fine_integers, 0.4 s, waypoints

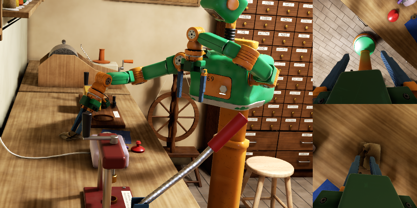R 430 -439 33, 49 -14 -86, -23 -97 2, 24. L 278 -30 226, 0 0 -100, 0 -100 0, 80. Camera 1732 752 607, -82 -52 -25, -55 83 8
43000,-43894,3282,29323,-3410,8022,2354,27761,-2995,22586,-31404,-45,24,8000

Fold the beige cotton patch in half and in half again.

43010,-43968,1607,29276,-3405,8034,2354,27774,-2964,22587,-31413,-47,8,8000
